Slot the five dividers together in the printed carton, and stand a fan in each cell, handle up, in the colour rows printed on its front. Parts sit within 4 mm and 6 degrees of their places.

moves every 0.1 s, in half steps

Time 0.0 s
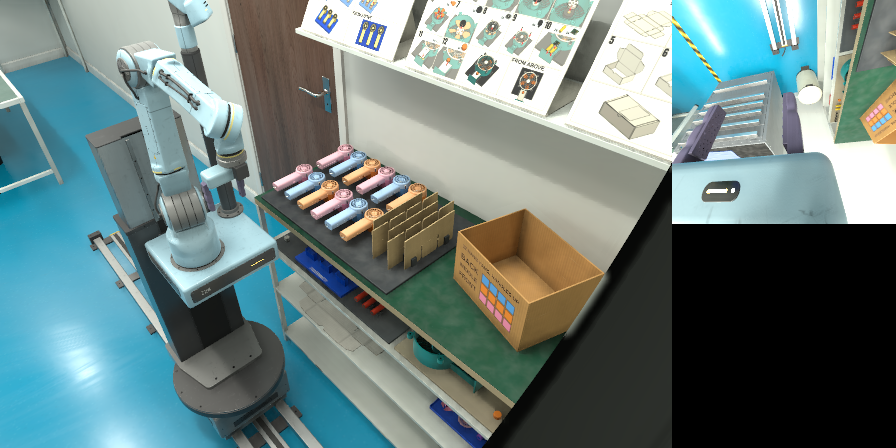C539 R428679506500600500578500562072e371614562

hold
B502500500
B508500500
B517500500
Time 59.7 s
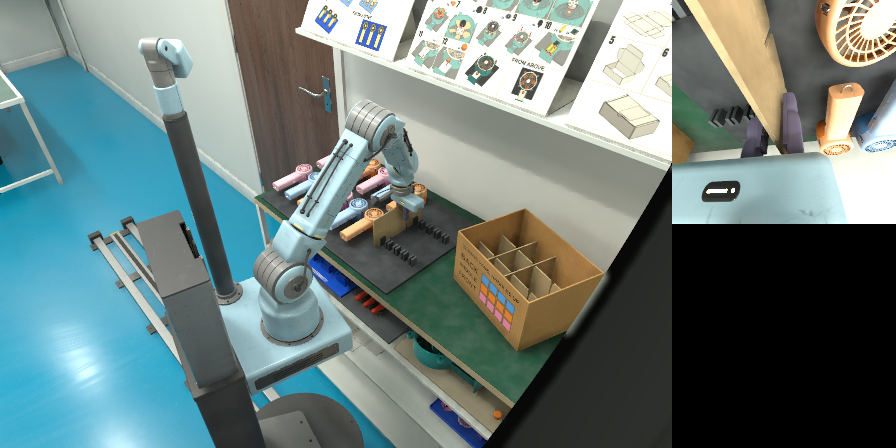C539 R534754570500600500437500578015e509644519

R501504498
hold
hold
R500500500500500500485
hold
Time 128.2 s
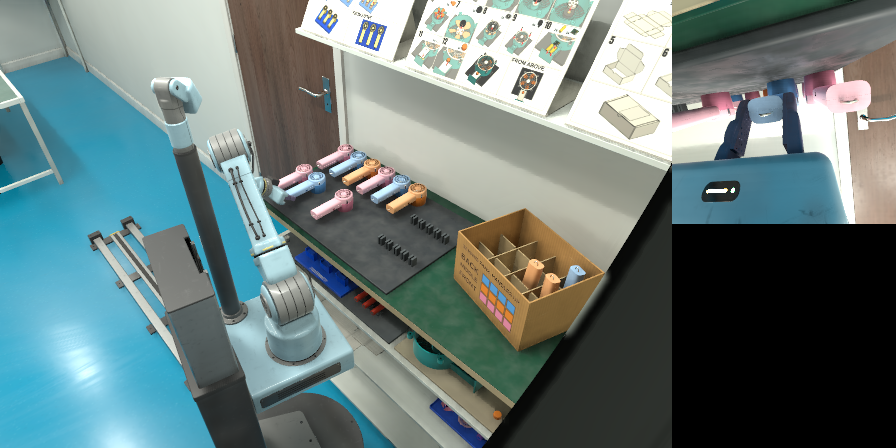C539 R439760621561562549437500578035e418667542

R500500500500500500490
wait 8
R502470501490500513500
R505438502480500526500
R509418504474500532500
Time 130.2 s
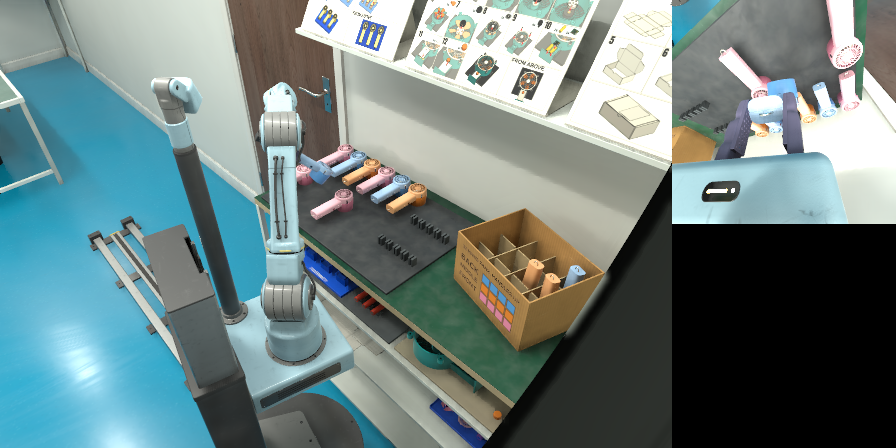C539 R452715610505600507466495594035e455649529

R553460416492556532500
R556460420492558532500
R561462424495558531500
R565462424498558530500
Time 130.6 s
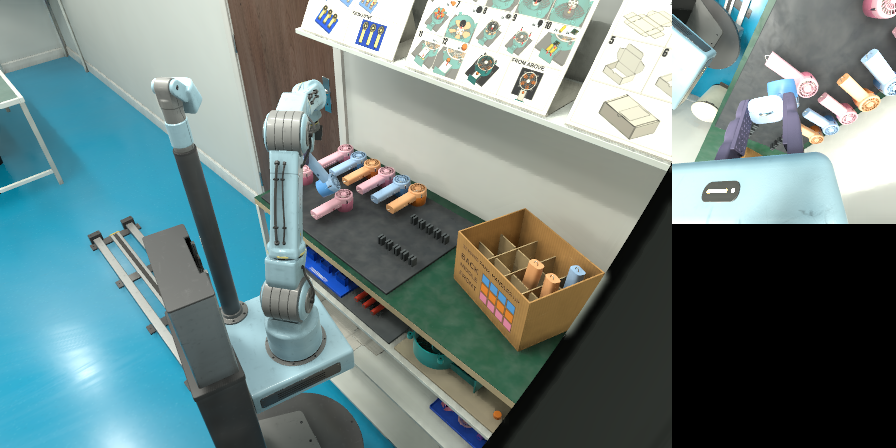C539 R463707595486599505504496600035e461641513

R571462427499560526500
R574464433502560525500
R581464442505560522500
R591466449506562520500
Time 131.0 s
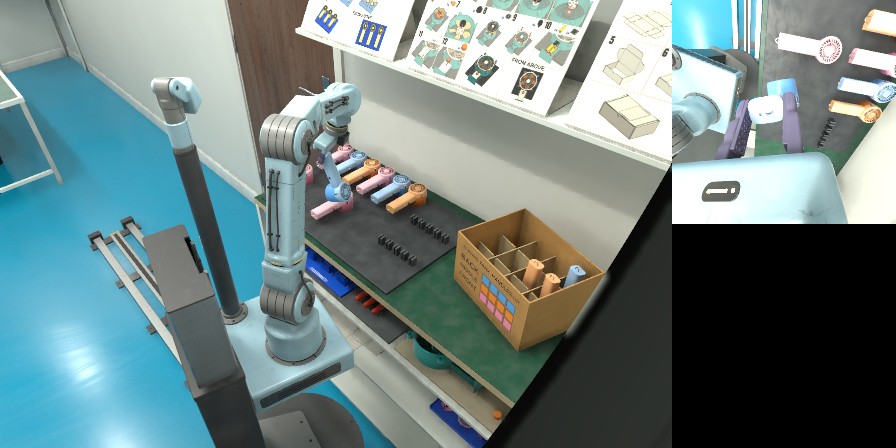C539 R482698579472594519554499584035e463636497

R599470455508562517500
R606474456511562514500
R611474449513560510500
R615476444512560508500
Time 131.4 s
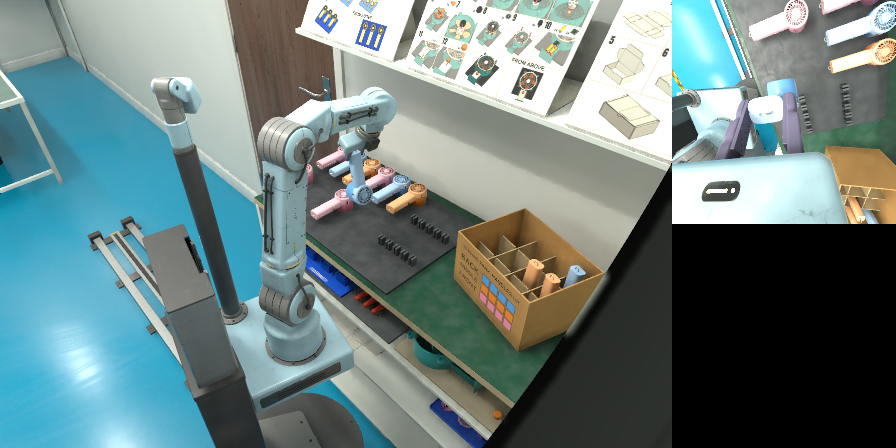C539 R505692568476589540586501550035e464635489

R618478443512558508500
R620480442513556506500
R620482444512552503500
R617484445513550501500
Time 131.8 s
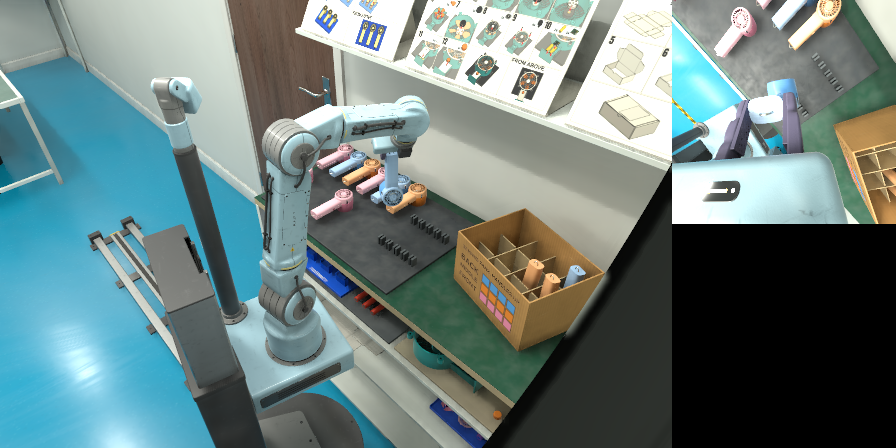C539 R532688555492583555599502511035e466635485

R617486441513550501500
R615486436512550499500
R611492429510548498500
R609496424510546498500
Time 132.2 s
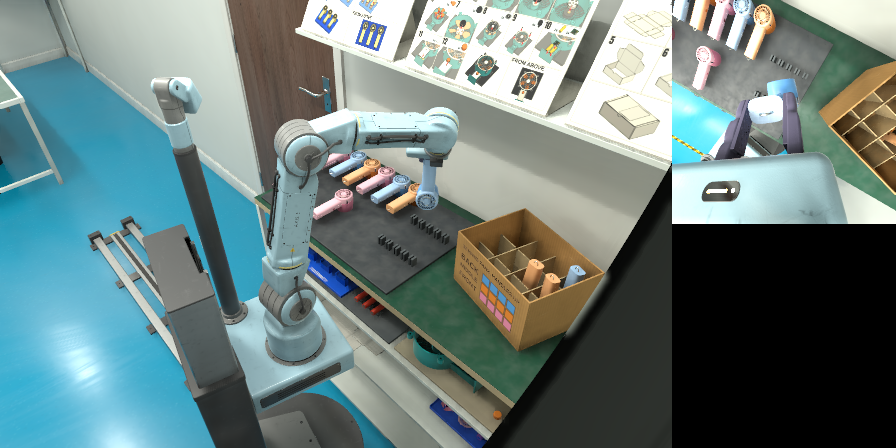C539 R557685540515578561596503473035e472636485

R610494418511544496500
R609494415509544495500
R606494412507544494500
R599496411507542494500
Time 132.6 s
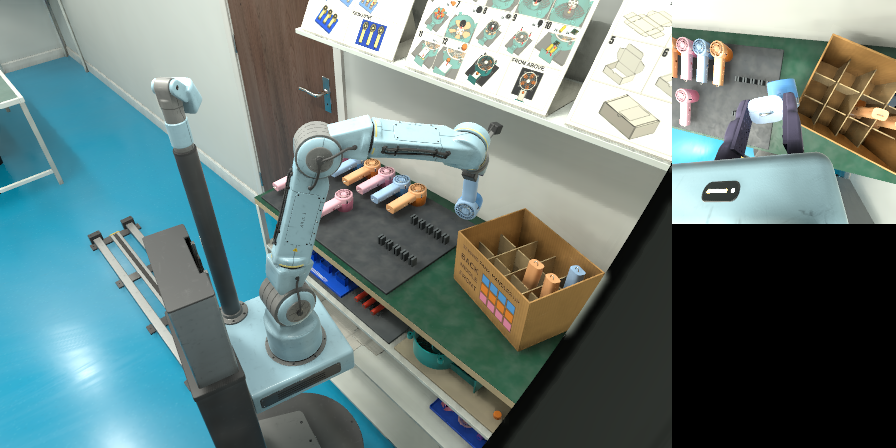C539 R581684521537574557582503443035e480638486

R598498408507542494500
R598500408507542494500
R599500407507542494500
R597500406507540494500
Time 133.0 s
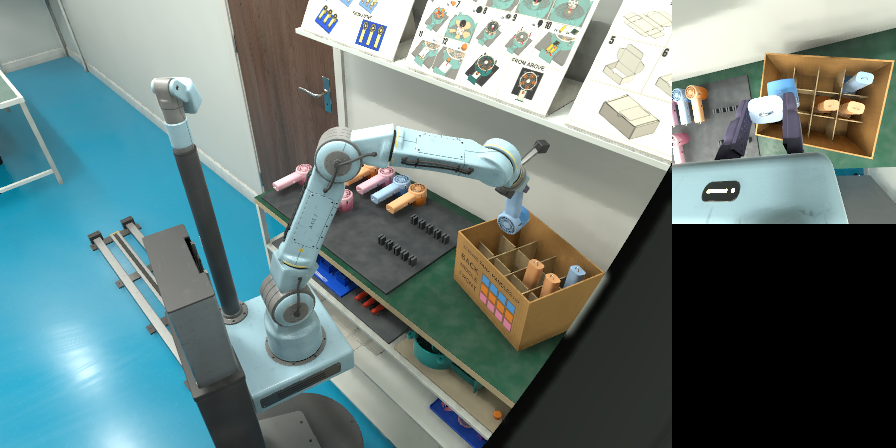C539 R602684500556569546560504420035e491642486

R595500407505538494500
R586502416505534494500
R569502435503528493500
R543500458502518496500
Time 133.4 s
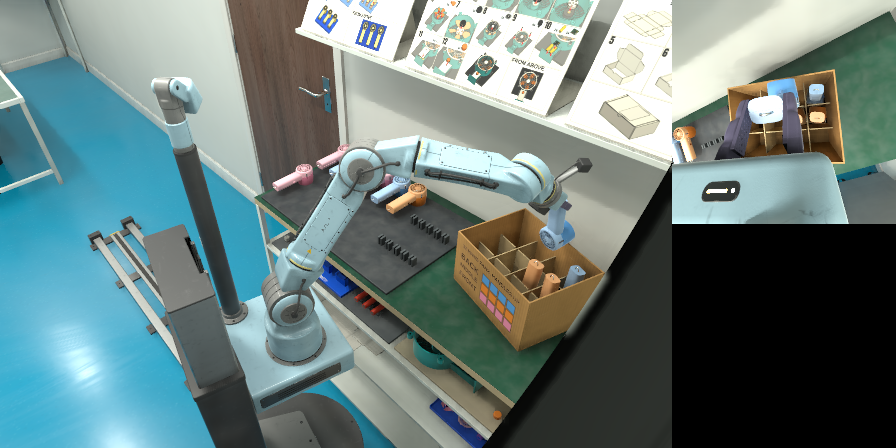C539 R619684483568565533540505409035e504648485

R520498480501508498500
R506500496
hold
hold
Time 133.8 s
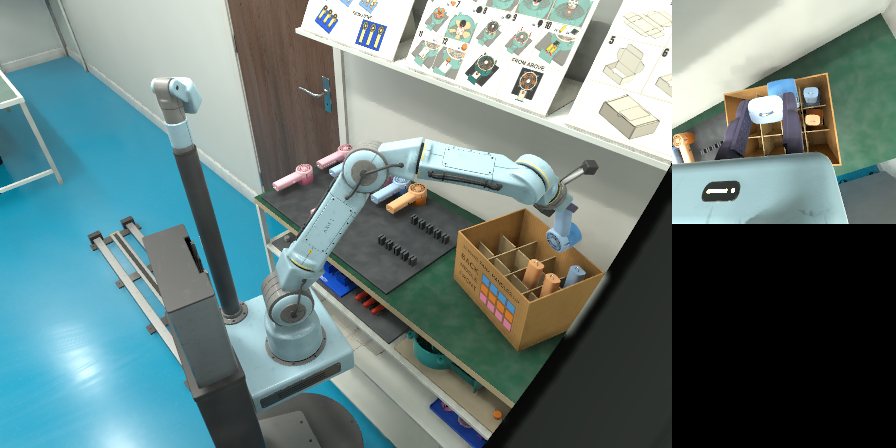C539 R621684482569565532538505408035e506649485

hold
hold
R501500503
hold
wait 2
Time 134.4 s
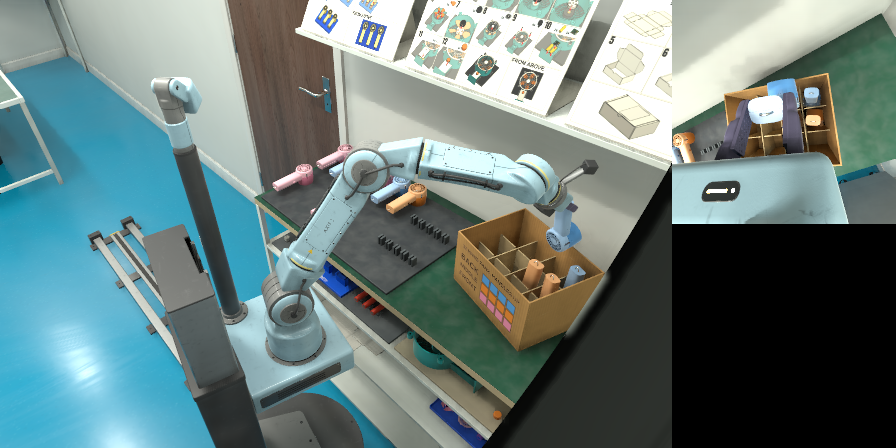C539 R621684482569565532538505408035e506650485

R502532505499500502500
R504566511498500505500
R506584511495500506500
R507582510495500506500
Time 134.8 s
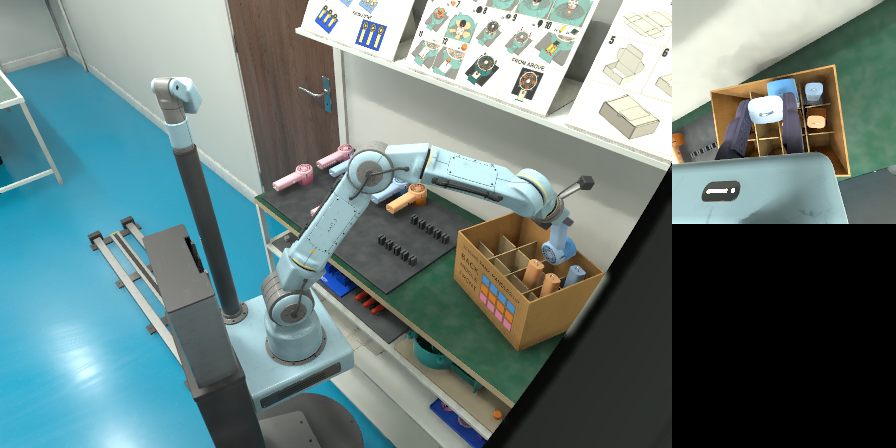C539 R622698484567568531538504408035e509651487

R513566515490502513500
R522550519485500519500
R524544520486498520500
R521550512488500517500
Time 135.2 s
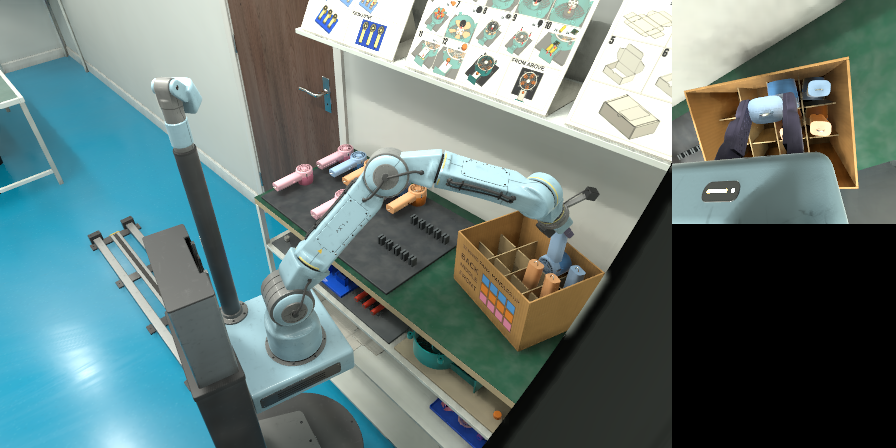C539 R626710488557579524538500408035e517659492

R514558508492500512500
R508564506497498507500
R504560500500496504500
R504554502501494503500
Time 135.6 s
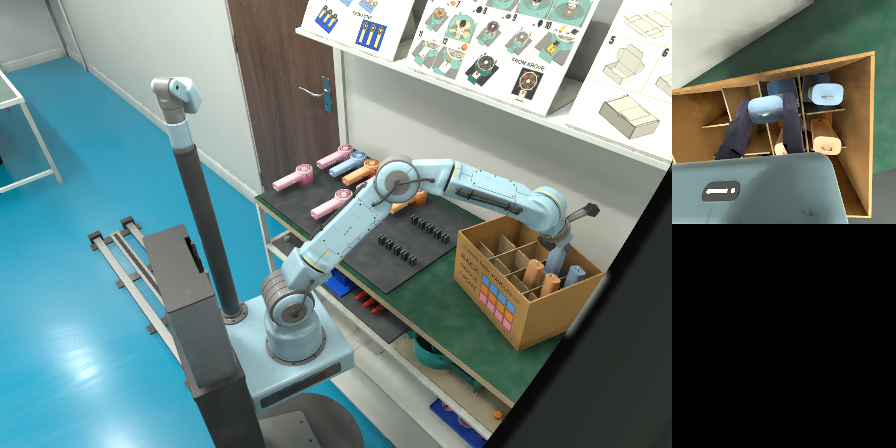C539 R628723489552582523540500408035e523665494

R502550501502494501500
R500544500502494501500
R500524500
hold
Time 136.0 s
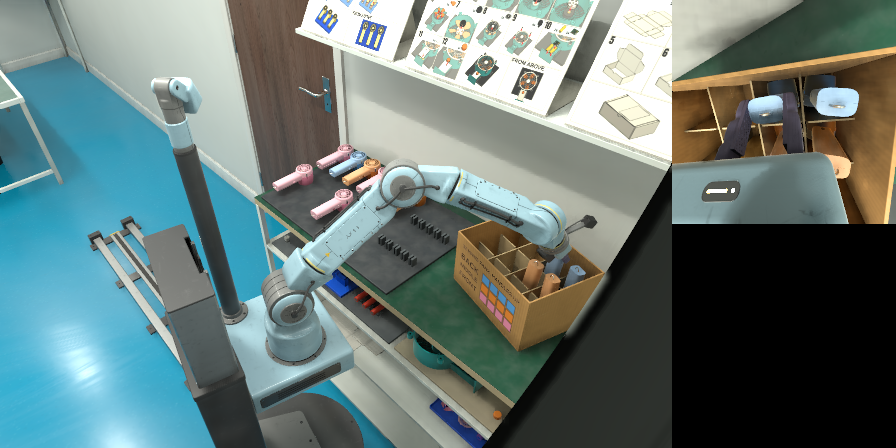C539 R628731489551583525543501410035e526667493

hold
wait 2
R497504497
R495508496498500499500
R496506498
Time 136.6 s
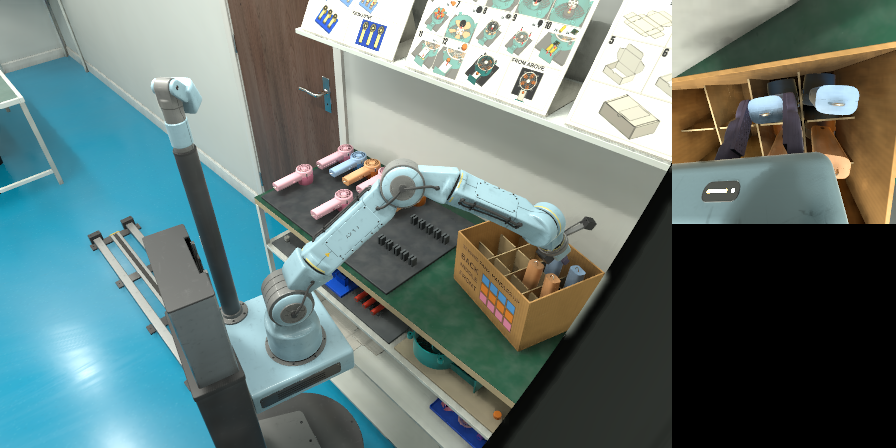C539 R628732488551583525543500410035e525667492

R497502501
R500502500502494501500
R503502499504488502500
hold
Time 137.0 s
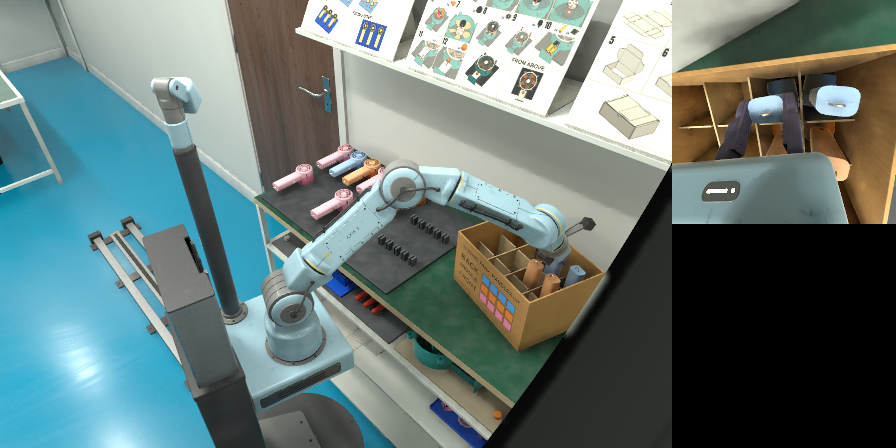C539 R628732488549582528547502412035e526667491

R502502501500496500500
hold
hold
R500502500500500500515
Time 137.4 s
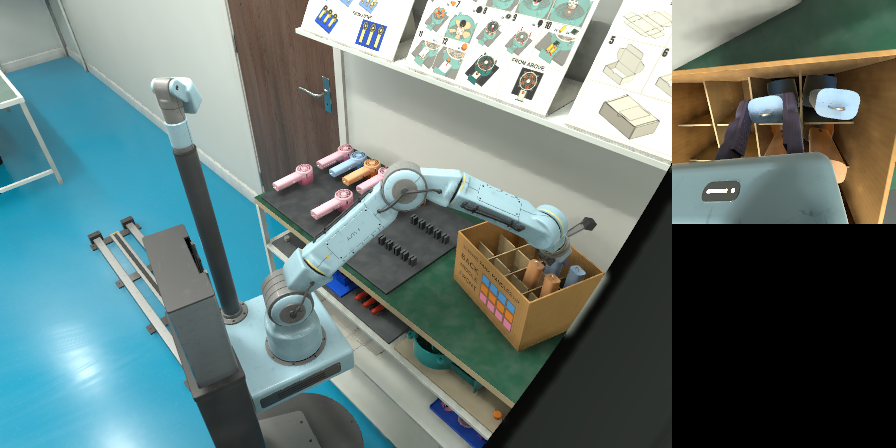C539 R628732488549582529549502413035e526667490

R500502500500500500506
hold
hold
hold
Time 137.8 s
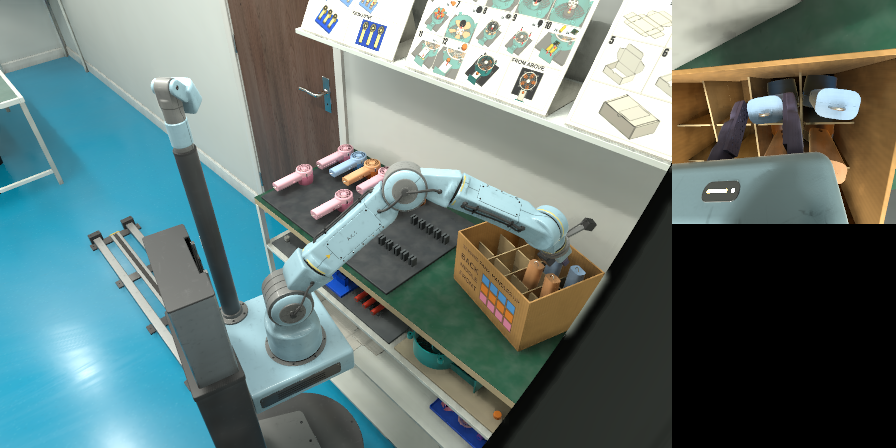C539 R628732488549582529549502413041e526667490

R502500496
R502500495
hold
hold
hold
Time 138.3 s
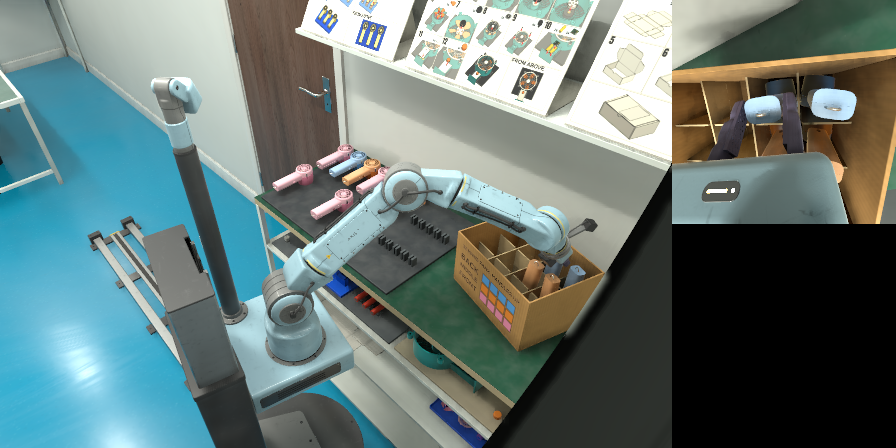C539 R628732487549582529549502413041e527668490

R496484494
R491466491
R479444497500496500500
R464434512497486503500
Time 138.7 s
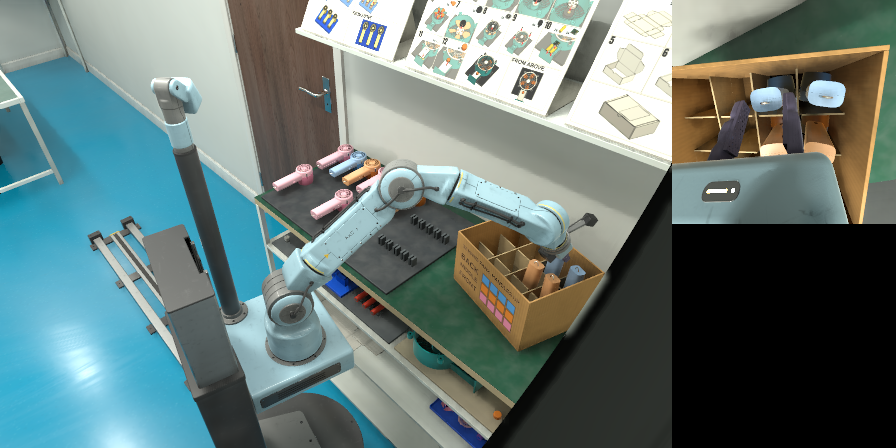C539 R626726486548582529550502413041e524664489

R432446533490468507500
R404468553485452509500
R392482563484442510500
R389488566483438512500
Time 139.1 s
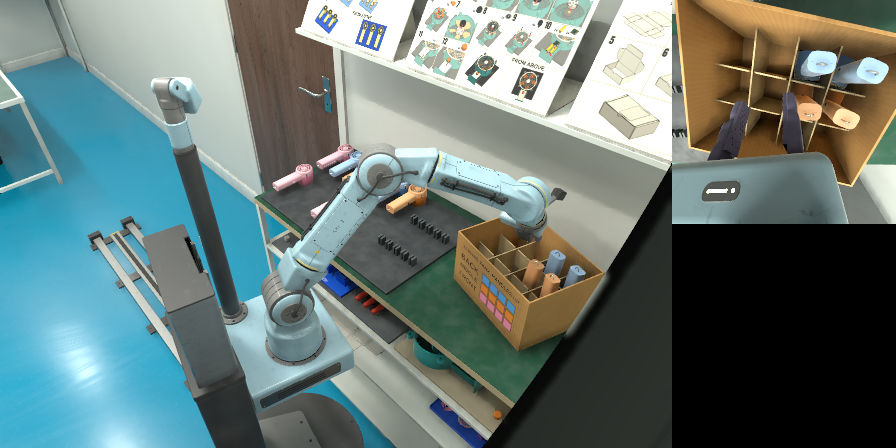C539 R610717495536587534571498430041e511654490

R389492566482440511500
R389492566480440511500
R387494565481440509500
R387496565481440507500
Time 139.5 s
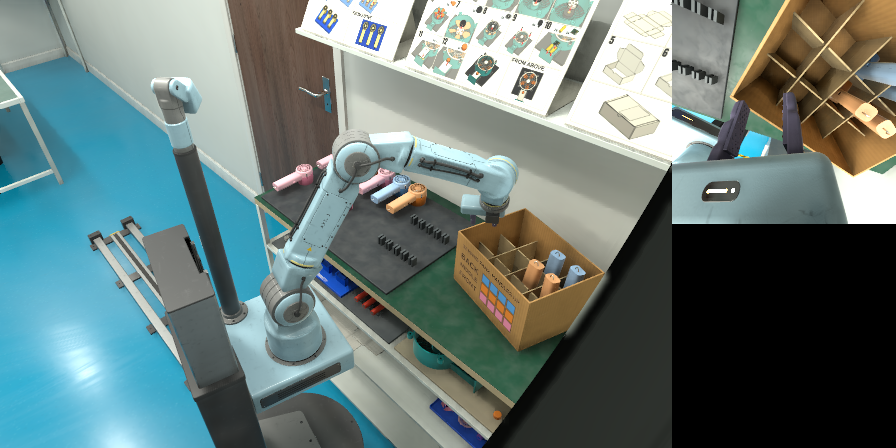C539 R583715511511594532597497475041e498646492

R387496565480440504500
R392500565479440504500
R394508564478440501500
R397512563479440497500
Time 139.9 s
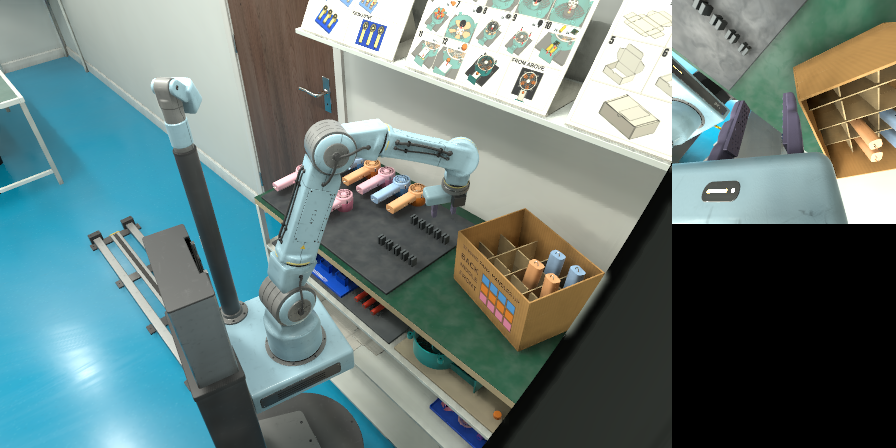C539 R559715525499598518598498520041e485640493

R394514564481440494500
R392516563482440492500
R394518560483440490500
R396518560483440488500
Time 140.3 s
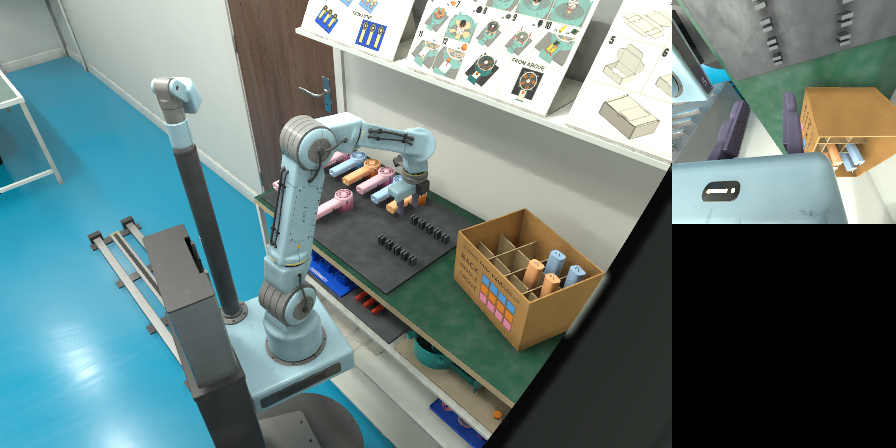C539 R535719539500600504578498563041e473637493

R399520559487442485500
R399526559490442484500
R399532564490442482500
R401536567492442483500
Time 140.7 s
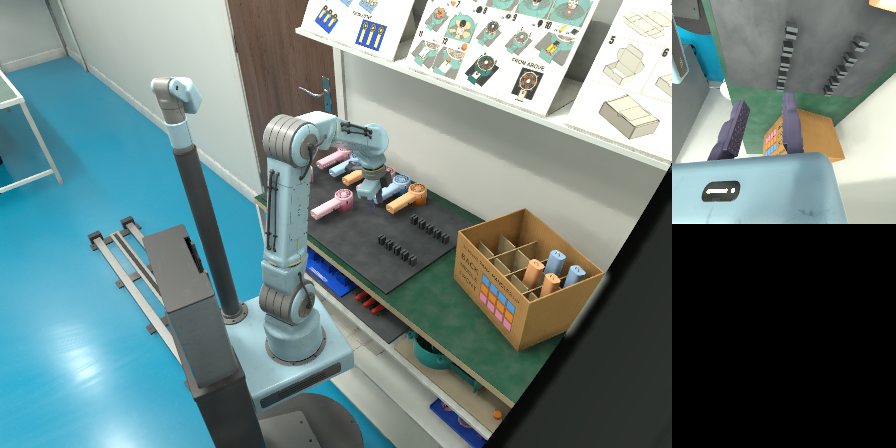C539 R513725552513599497542497591041e465636494

R402538566495442482500
R403538564497442481500
R400540565500442480500
R401542567502444481500
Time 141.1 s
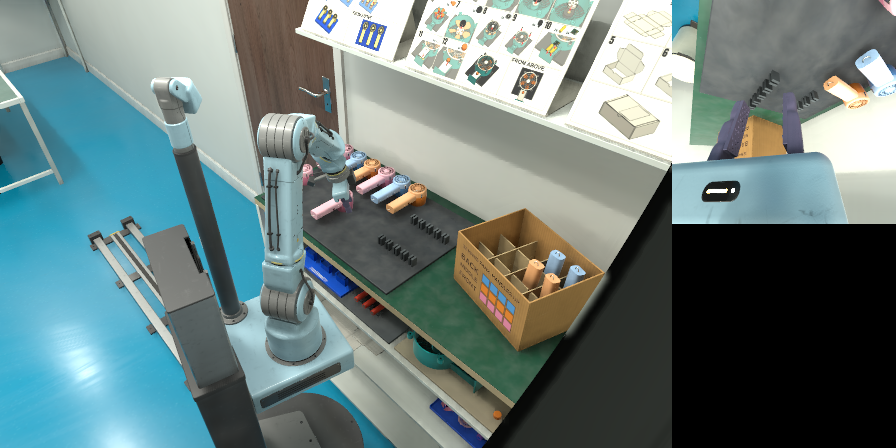C539 R491733567527596504498497600041e460637500

R401546567502444481500
R403546568504444482500
R408544564503446484500
R415540556505452485500
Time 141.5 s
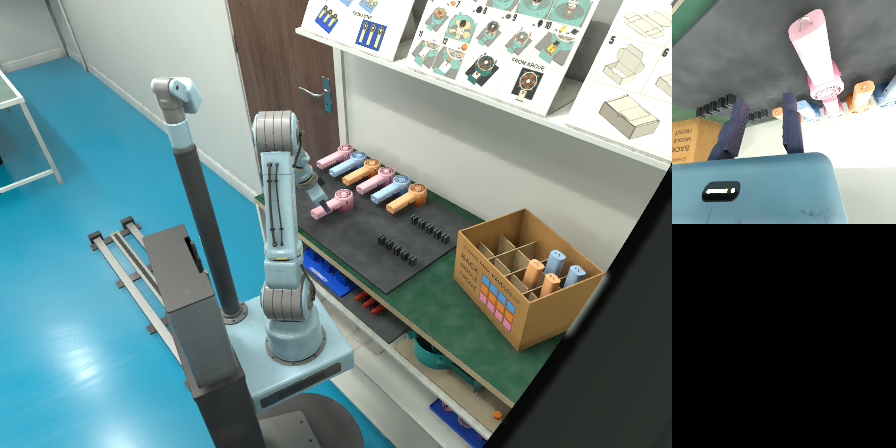C539 R470743581536592519457498590041e455641512

R430532547504460486500
R449522534502472490500
R475512517502486495500
R493504506
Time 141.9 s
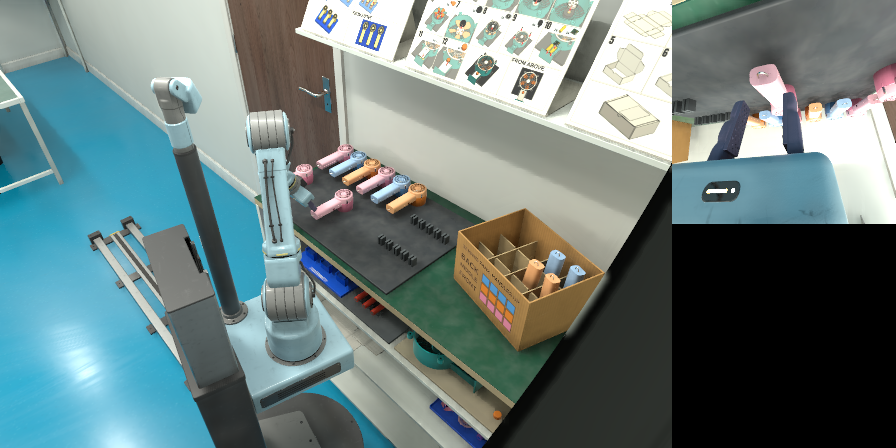C539 R458749589537588529438501578041e449644520

hold
hold
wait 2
R501500498
hold
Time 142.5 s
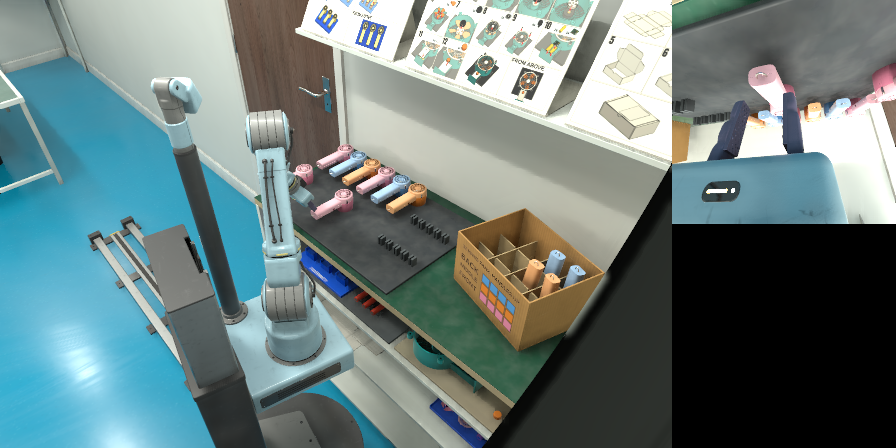C539 R458749589537588529438500578041e449644519

R501500498
hold
hold
hold
R505512502509498489511
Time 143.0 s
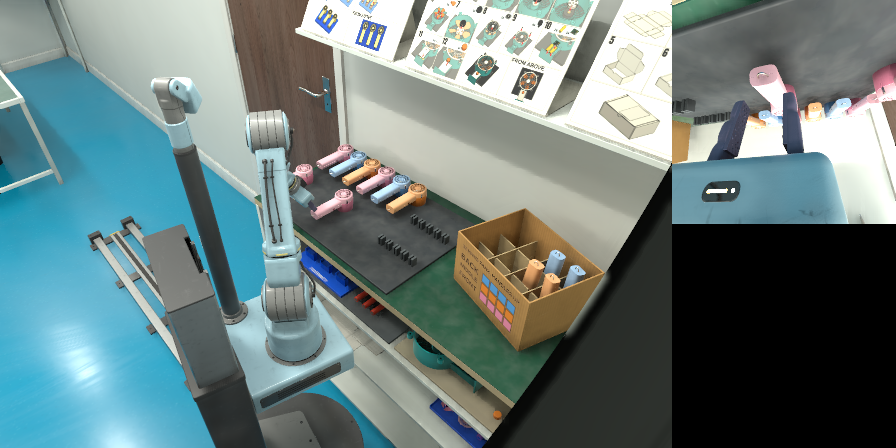C539 R459749589538587530438500578041e449644519

R509524504520500476500
R505528504524500471500
R505528504525500469500e433526531
R505528502521500472500e438530536
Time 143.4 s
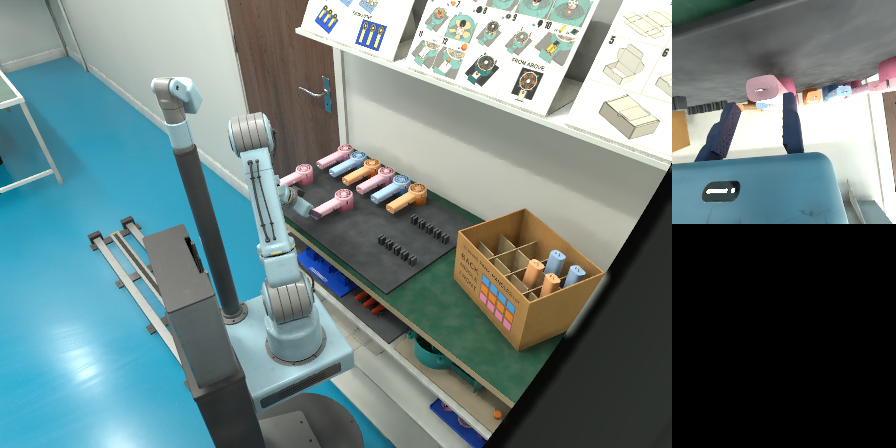C539 R460755590555571544437500578052e438648525

R505526502520500476500
R514520504514500484500
R517518506
R514510502
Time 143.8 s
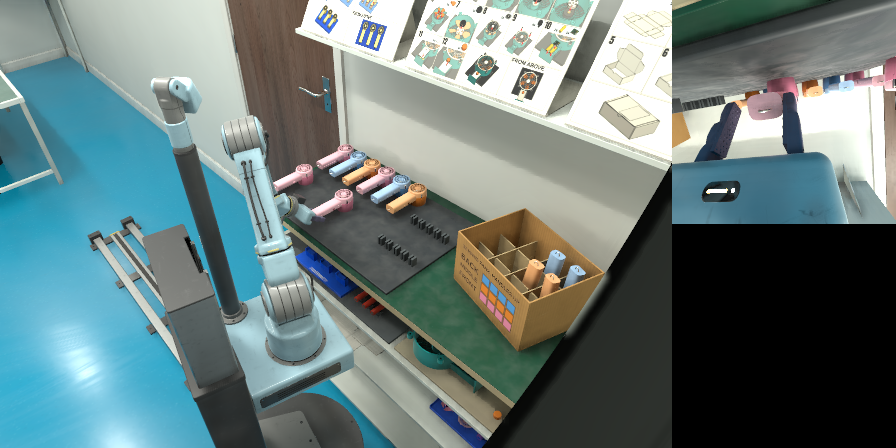C539 R463759591561562549437500578052e432653531

hold
R500500500
hold
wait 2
R500500500501500498460
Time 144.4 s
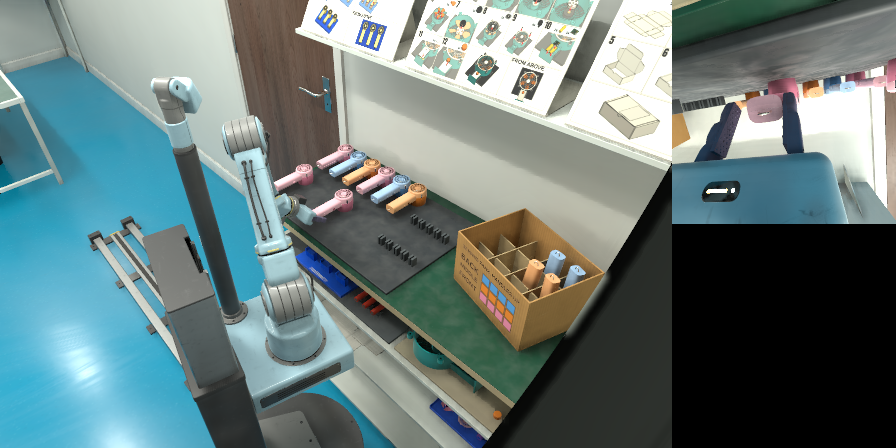C539 R463759591561562549437500578052e432654532

R500500500501500498460
R500500500500500500460
R500500500500500500460
hold
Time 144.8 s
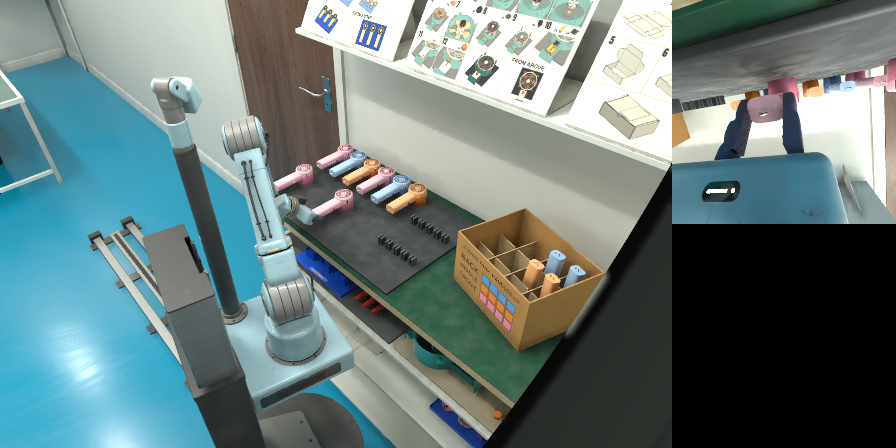C539 R463760591562561549437500578035e432654532

hold
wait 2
R500464500494500508500
R500428500488500517500
R503412499487500518500
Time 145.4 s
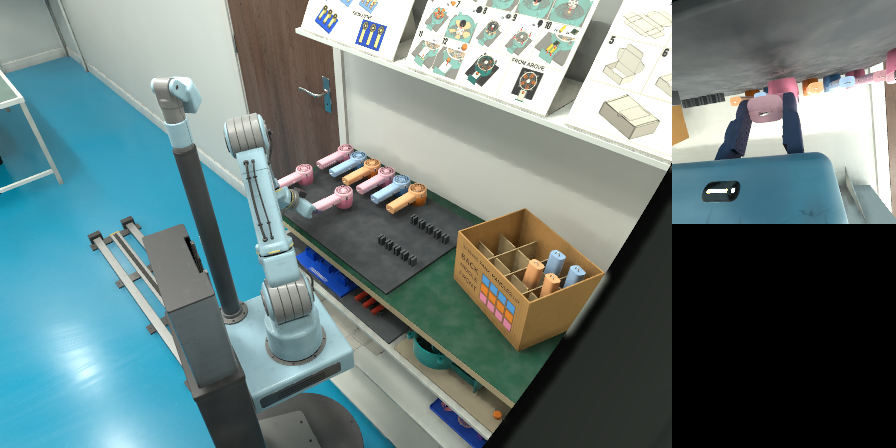C539 R463752591558567546438500578035e436648524

R505414502485502518500
R510414502487504518500
R524420495488514521500
R536424488488524526500
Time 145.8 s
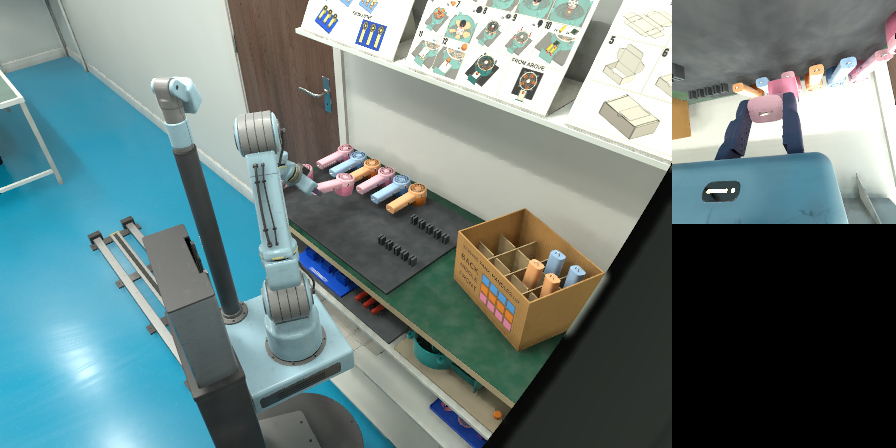C539 R466733590549579536442499581035e446640510

R550428481489532530500
R566434471490542533500
R577440465491548533500
R583442463493552534500
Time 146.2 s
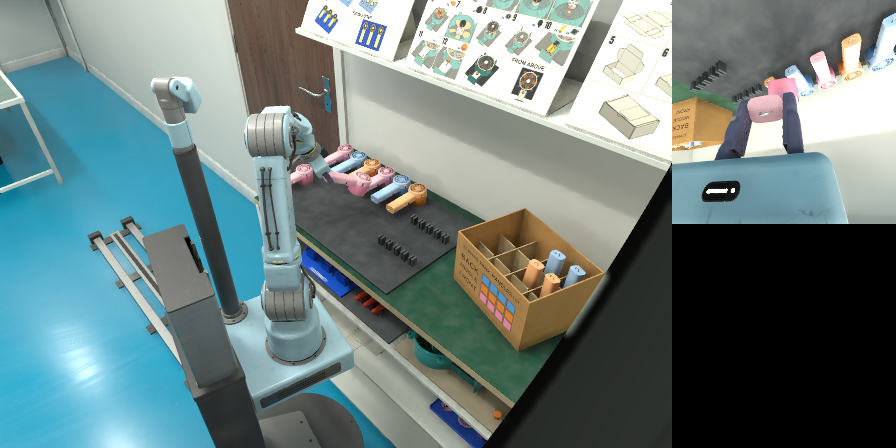C539 R479718585536592517470494595035e454637502

R584442461495556535500
R585446457496556533500
R587450454499556532500
R592450452499558530500
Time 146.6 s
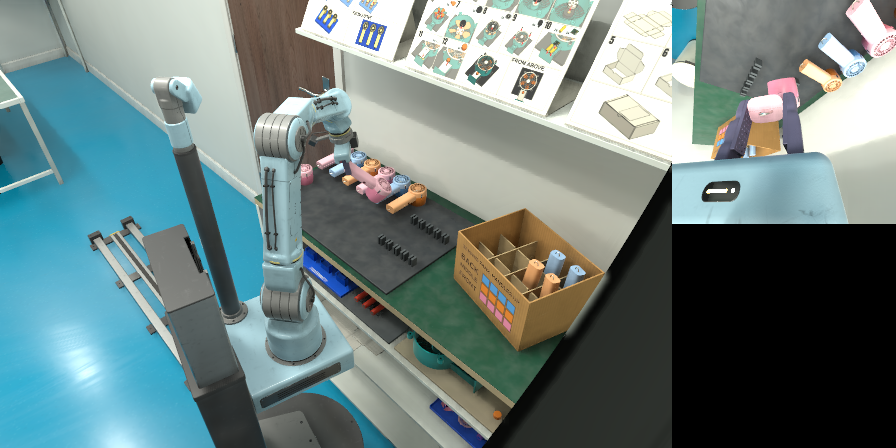C539 R498706575514599504514494599035e460637500

R596452449503558528500
R597458441506558525500
R597464432508556521500
R595468426510556518500
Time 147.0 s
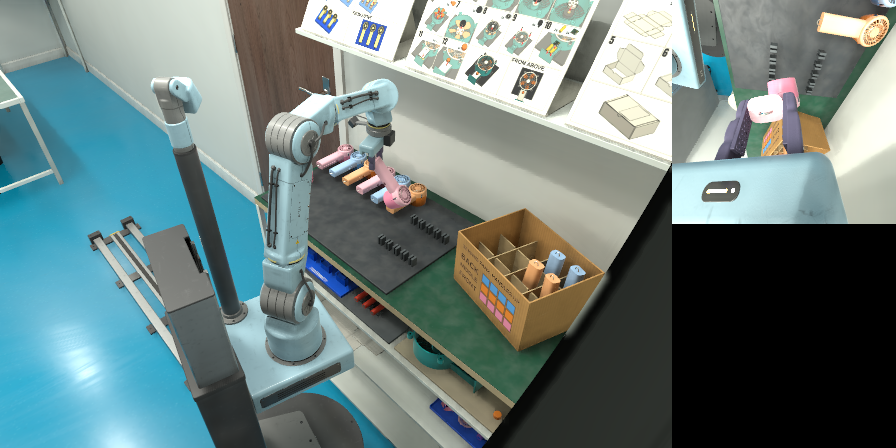C539 R519696562496600506556497583035e467637498

R596472425510558516500
R594474424514556513500
R596476418515556511500
R593480410514556508500
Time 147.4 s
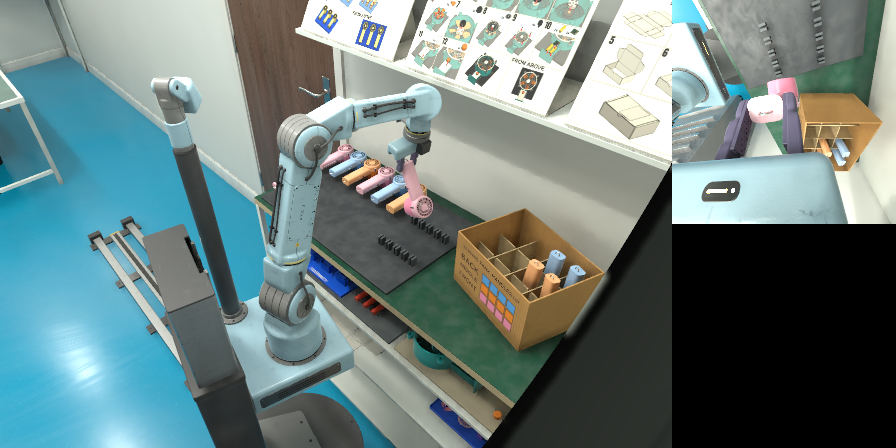C539 R540690545491598520586498551035e474638495

R588484408515556507500
R586486403515556505500
R584484397514556502500
R581484394515556500500
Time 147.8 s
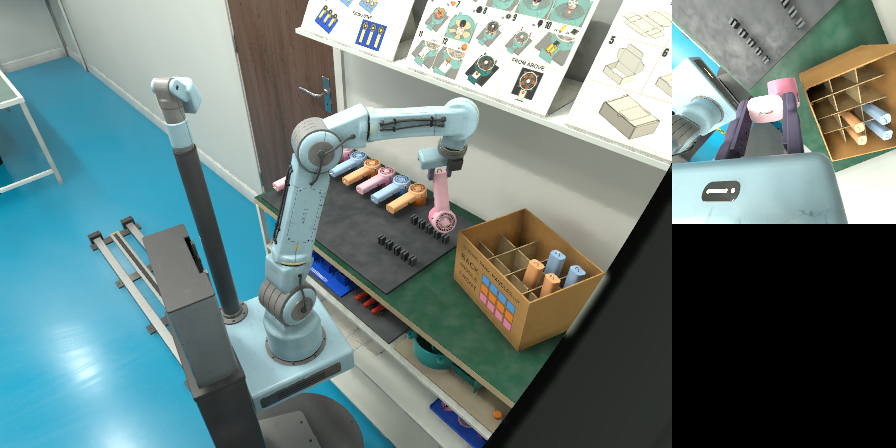C539 R559687524498594533599498510035e480638491

R577484392516558498500
R575490391515560496500
R573494392514560493500
R572496390514562493500
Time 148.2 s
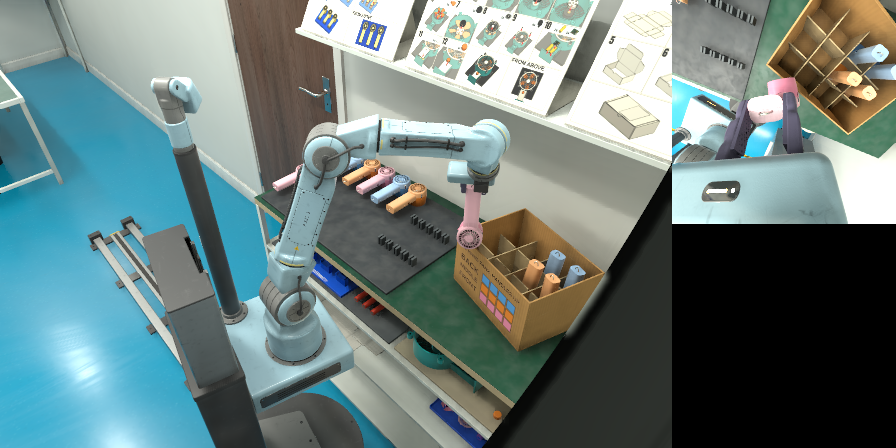C539 R576684500518590541594497465035e486640487

R568496388514562493500
R569498386513564491500
R564500388511562490500
R557502389511560490500
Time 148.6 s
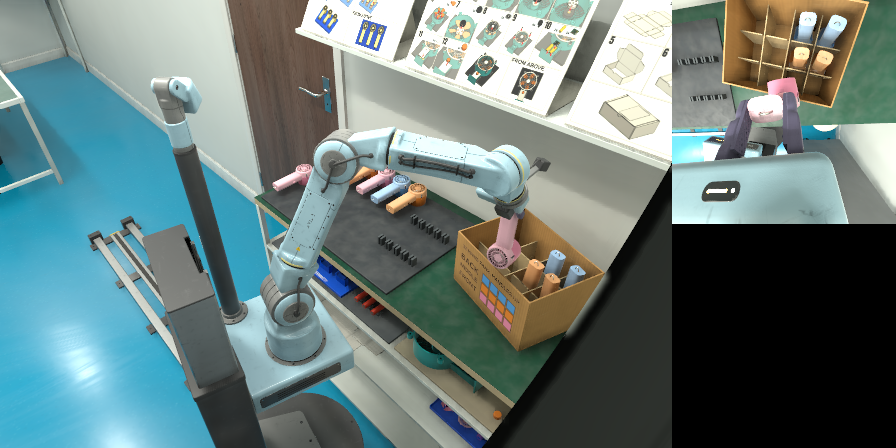C539 R591683474542584536566499425035e493642484

R548504403509552491500
R539504423508542493500
R527502451505528494500
R512500479
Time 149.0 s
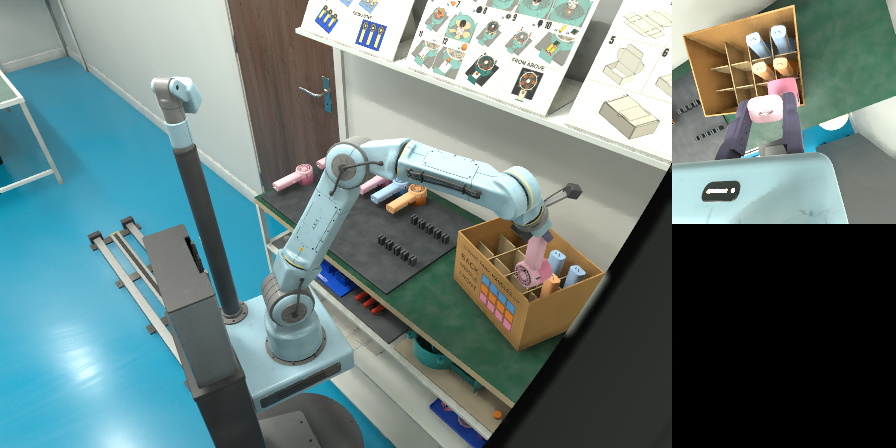C539 R599684458555579526541501409035e498645482

hold
R501502503500500500500
R499500502
R499510502
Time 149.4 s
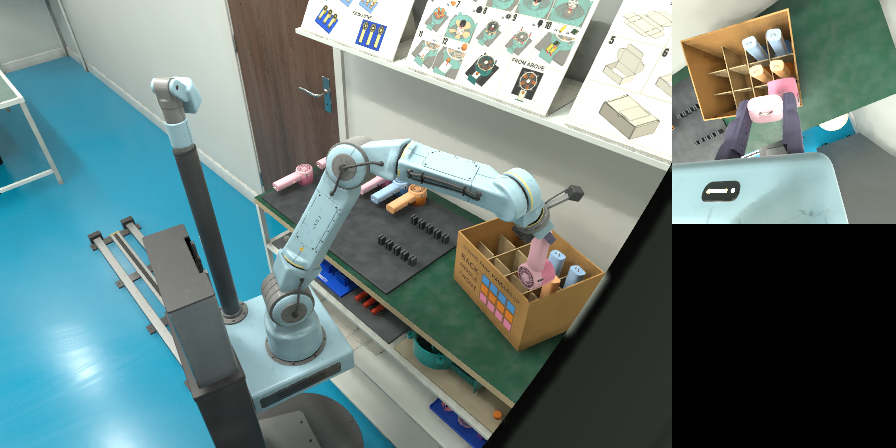C539 R600684456557579524538501408035e499645482

R501534503499500502500
R503556503
R503566503499500502500
R501566503499500502500
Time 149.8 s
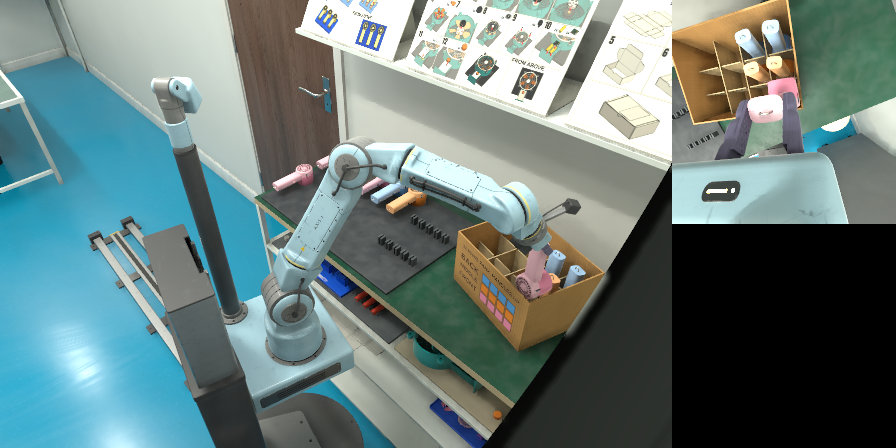C539 R600695457556579524538501408035e500646483

R501568503
R501566503499500502500
R504566502498502504500
R505566502498502505500
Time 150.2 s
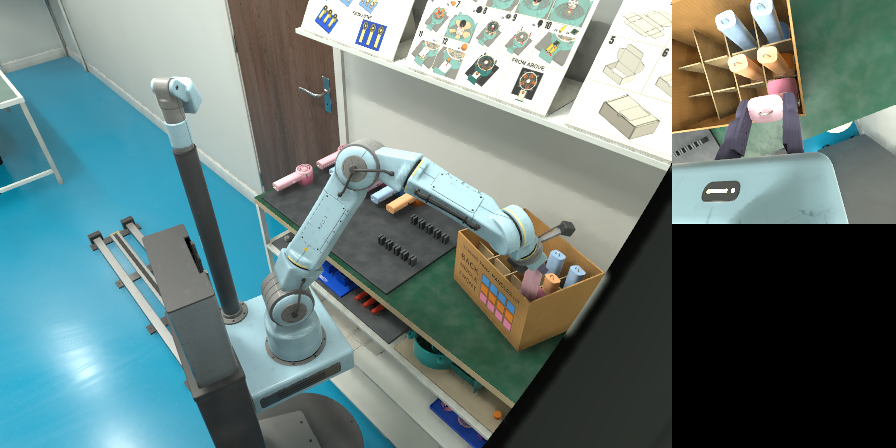C539 R601710458555580523538501407035e504648485

R503564503498502505500
R503560503496504505500
R501556503497506503500
R499552502497508501500
